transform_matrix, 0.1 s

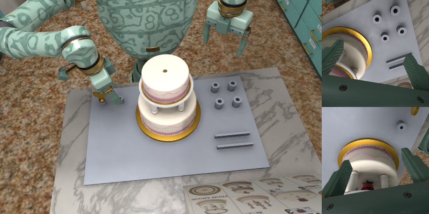R 459 -146 184, -4 18 -98, -94 -34 -3, 82. L 399 207 254, 1 -2 -100, 64 77 -1, 100. Base. Camera 925 -12 784, -54 1 -84, 12 99 -6
right matrix: 0.340 -0.939 -0.039 0.459 -0.922 -0.342 0.182 -0.146 -0.184 -0.026 -0.983 0.184; gripper: 0.082
left matrix: -0.768 0.640 0.007 0.399 0.640 0.768 -0.018 0.207 -0.017 -0.009 -1.000 0.254; gripper: 0.100
base: 0.000 0.000 0.000

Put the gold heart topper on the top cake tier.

right matrix: 0.163 -0.986 -0.028 0.425 -0.965 -0.165 0.206 -0.181 -0.208 -0.007 -0.978 0.162; gripper: 0.058
left matrix: -0.768 0.640 0.002 0.400 0.640 0.768 -0.002 0.224 -0.003 0.000 -1.000 0.258
